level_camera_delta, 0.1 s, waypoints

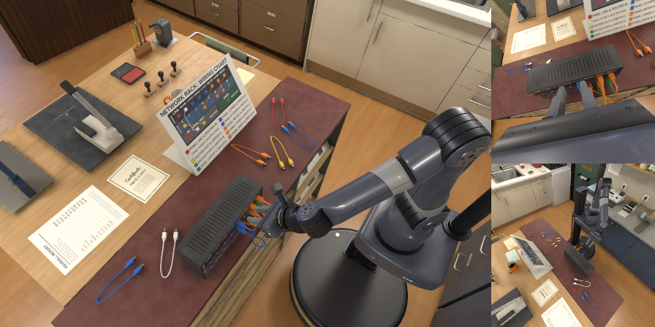R 33 878 438, -59 70 40, 56 0 83, 29. Base. Camera 2005, 0 82 58, 100 0 0

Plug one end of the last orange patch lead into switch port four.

R494503501501500499500 B533434499
